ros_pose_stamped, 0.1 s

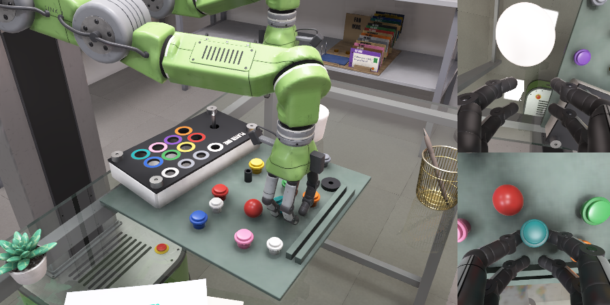R 666 -46 34, 0 -1 -100, 11 99 -1, 20, tips 19 -17 147, 18 19 148, -18 13 146, -18 -13 147. L 495 229 118, 0 0 -100, 16 -99 0, 40, tips 19 28 147, 18 -28 147, -18 -28 147, -18 28 147. Base. Camera 912 -600 551, -47 69 -55, 84 55 -2
right_pose: {position: {x: 0.6663, y: -0.0462, z: 0.0345}, orientation: {x: 0.054, y: 0.999, z: -0.003, w: 0.002}}
right_gripper: {position: 0.0198}
right_thumb: {thumb_x: 0.0186, thumb_y: -0.0170, thumb_z: 0.1474}
right_index: {index_x: 0.0184, index_y: 0.0188, index_z: 0.1476}
right_middle: {middle_x: -0.0184, middle_y: 0.0130, middle_z: 0.1460}
right_ring: {ring_x: -0.0184, ring_y: -0.0130, ring_z: 0.1466}
left_pose: {position: {x: 0.4949, y: 0.2291, z: 0.1185}, orientation: {x: -0.997, y: -0.079, z: 0.000, w: 0.001}}
left_gripper: {position: 0.0399}
left_thumb: {thumb_x: 0.0188, thumb_y: 0.0277, thumb_z: 0.1469}
left_index: {index_x: 0.0184, index_y: -0.0282, index_z: 0.1466}
left_middle: {middle_x: -0.0184, middle_y: -0.0279, middle_z: 0.1465}
left_ring: {ring_x: -0.0184, ring_y: 0.0278, ring_z: 0.1467}
base: {forward: 0.0000, left: 0.0000, turn_left: 0.000}

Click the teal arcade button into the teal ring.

right_pose: {position: {x: 0.6672, y: -0.0466, z: 0.0303}, orientation: {x: 0.054, y: 0.999, z: -0.003, w: 0.002}}
right_gripper: {position: 0.0043}
right_thumb: {thumb_x: 0.0189, thumb_y: -0.0136, thumb_z: 0.1463}
right_index: {index_x: 0.0184, index_y: 0.0136, index_z: 0.1462}
right_middle: {middle_x: -0.0184, middle_y: 0.0130, middle_z: 0.1461}
right_ring: {ring_x: -0.0184, ring_y: -0.0130, ring_z: 0.1467}
left_pose: {position: {x: 0.4948, y: 0.2291, z: 0.1186}, orientation: {x: -0.997, y: -0.079, z: 0.000, w: 0.001}}
left_gripper: {position: 0.0397}
left_index: {index_x: 0.0184, index_y: -0.0281, index_z: 0.1466}
left_middle: {middle_x: -0.0184, middle_y: -0.0269, middle_z: 0.1466}
left_ring: {ring_x: -0.0184, ring_y: 0.0277, ring_z: 0.1468}
